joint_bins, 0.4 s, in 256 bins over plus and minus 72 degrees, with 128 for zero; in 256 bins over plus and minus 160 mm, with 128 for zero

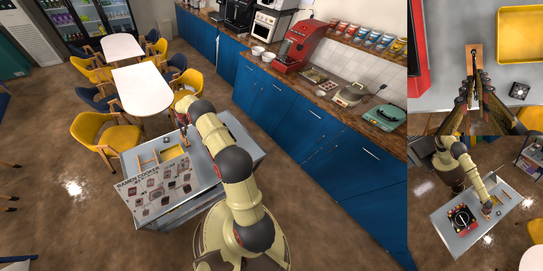R joints -6 48 28 55 1 49 -4, 764 85 98, -1 2 -100, -16 99 2, 6. Torso joints 380. Base. Head -19 53. Camera 52 169 1013, 57 -20 -80, -33 -95 0

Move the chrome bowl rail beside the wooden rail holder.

128 129 128 128 128 127 128 1 128 128 128 128 128 128
